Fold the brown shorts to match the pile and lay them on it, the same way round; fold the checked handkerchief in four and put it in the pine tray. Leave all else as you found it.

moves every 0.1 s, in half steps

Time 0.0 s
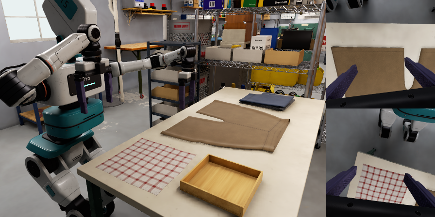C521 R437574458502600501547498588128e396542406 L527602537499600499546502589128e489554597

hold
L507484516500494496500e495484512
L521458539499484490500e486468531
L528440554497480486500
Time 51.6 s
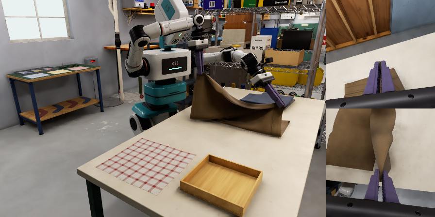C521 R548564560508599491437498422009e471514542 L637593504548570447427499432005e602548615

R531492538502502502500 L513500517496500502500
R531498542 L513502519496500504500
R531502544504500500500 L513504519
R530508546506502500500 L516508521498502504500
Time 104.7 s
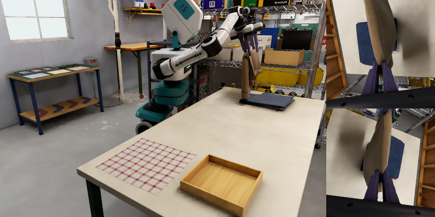C521 R626548611542590514578472444010e559529551 L653549648522595477422531554010e600525713

R499502540502504500500 L509504533502506500500
R501500536500504498500 L511504533502504498500
R501502534500506498500 L510504531502504498500
R498504532502506500500 L508504529502504498500
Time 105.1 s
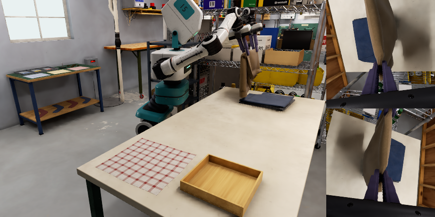C521 R626548619543589512575471441010e561528557 L655550655522595477424531557010e599526717

R500506530502504500500 L508506527502504498500
R500506528 L508506525502504498500
R500506526500504500500 L506504522502504500500
R498504522 L503504518
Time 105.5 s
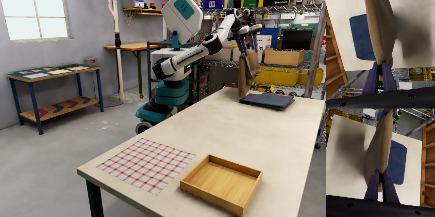C521 R626550625543589511574472439010e562527562 L656551660522595478426531560010e599528720

R499500512502502498500 L503502510
hold
R500498500500500500500
L500500500
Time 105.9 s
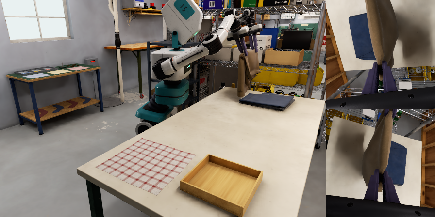C521 R626550626544589512574472438010e562527563 L657551661522595478426531560010e599528720

hold
hold
hold
hold
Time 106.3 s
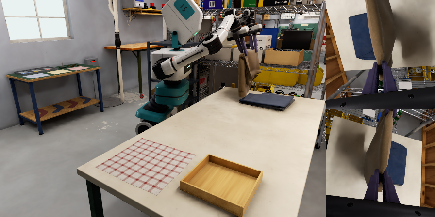C521 R626550626544589511574472438010e562527563 L657551661522595478426531560010e599528721

hold
hold
hold
hold
